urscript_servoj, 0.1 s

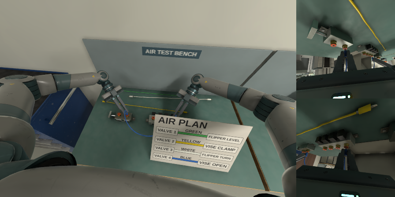R joints 65 29 -91 75 -59 86 -111, 489 -98 79, -66 39 -64, -50 -86 0, 11. L joints 62 52 -91 88 -54 73 -106, 467 225 80, -46 -62 -64, 80 -60 0, 11. Torso joints 870. Base. Camera 129 14 727, 59 10 -80, 18 -98 0
servoj([1.1356, 0.5046, -1.5843, 1.3060, -1.0376, 1.5085, -1.9299]) # right
rq_move(233) # right
servoj([1.0895, 0.9053, -1.5943, 1.5398, -0.9462, 1.2662, -1.8577]) # left
rq_move(233) # left
set_torso([0.870])
set_base([0.000, 0.000, 0.0000])

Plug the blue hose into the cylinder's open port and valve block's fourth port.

servoj([1.1161, 0.4909, -1.5882, 1.2735, -1.0511, 1.5013, -1.9525]) # right
rq_move(255) # right
servoj([1.0674, 0.8883, -1.5957, 1.5061, -0.9533, 1.2582, -1.8813]) # left
rq_move(255) # left
set_base([0.000, 0.000, -0.0001])
